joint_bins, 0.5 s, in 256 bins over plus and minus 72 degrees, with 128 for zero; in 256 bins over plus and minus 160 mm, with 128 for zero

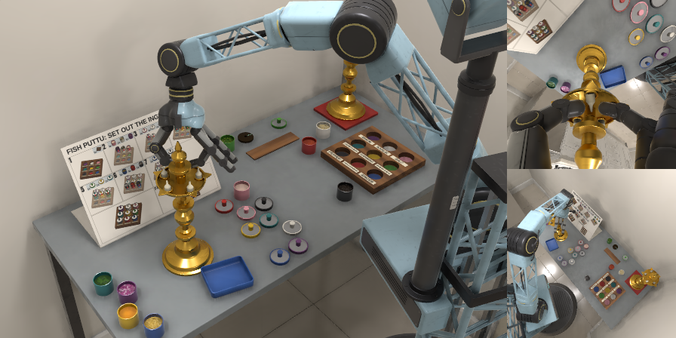R joints -61 34 -13 84 25 71 151, 435 615 296, -29 11 -95, -36 -93 0, 20, tips 0 -22 158, 30 125 157, 0 21 160, -30 123 158. Torso joints 458. Base. Camera -792 842 1284, 74 -25 -63, -32 -95 0

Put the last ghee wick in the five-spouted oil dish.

122 126 125 132 122 121 136 36 128 129 128 128 128 128 128 127 128 128 128 128 128 128 128 128
